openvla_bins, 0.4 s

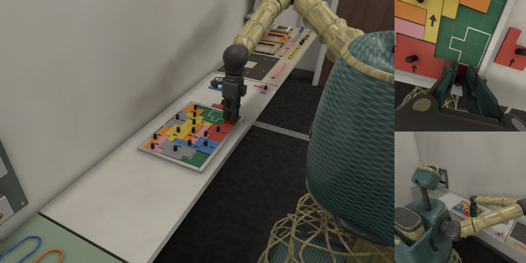R 132 -68 1194, 0 82 57, 48 -50 72, 21. Camera 657, 1 -82 -57

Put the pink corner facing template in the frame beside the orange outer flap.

131 111 121 128 128 128 63
